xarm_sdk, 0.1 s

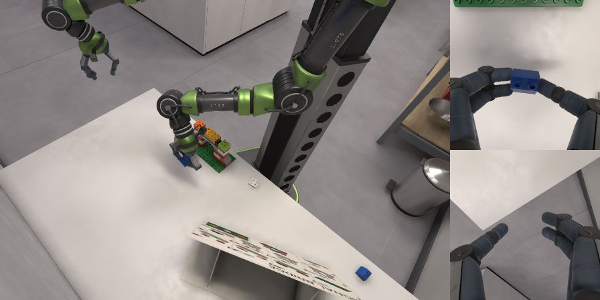R 646 -227 963, -1 0 -100, 100 1 -1, 46, tips 0 -33 146, 12 31 146, -12 31 146. L 436 142 833, 0 -1 -100, -38 93 -1, 26, tips 0 21 128, 12 -21 130, -12 -22 130. Base. Camera 567 662 1629, -28 -54 -80, -94 33 11
right.set_servo_cartesian([646.1, -226.9, 962.8, -179.3, 0.2, 90.5])
right.set_gripper_position(313)
right.move_thumb(0.0, -32.6, 145.6)
right.move_index(11.5, 30.9, 146.5)
right.move_middle(-11.5, 30.9, 146.5)
left.set_servo_cartesian([435.7, 141.8, 833.2, -179.3, 0.0, -157.9])
left.set_gripper_position(173)
left.move_thumb(0.0, 21.1, 127.8)
left.move_index(11.5, -21.4, 130.1)
left.move_middle(-11.5, -21.9, 130.0)
base.move(0.0, 0.0, 0.0)

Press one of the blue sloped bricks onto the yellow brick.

right.set_servo_cartesian([646.2, -227.0, 962.9, -179.4, 0.2, 90.5])
right.move_thumb(0.0, -32.5, 144.9)
right.move_index(11.5, 30.4, 146.2)
right.move_middle(-11.5, 30.4, 146.2)
left.set_servo_cartesian([410.9, 122.0, 865.1, -179.1, 0.0, -177.4])
left.set_gripper_position(74)
left.move_thumb(0.0, 8.4, 120.9)
left.move_index(11.5, -9.5, 125.1)
left.move_middle(-11.5, -10.8, 125.2)
base.move(-0.2, -0.1, 0.0)
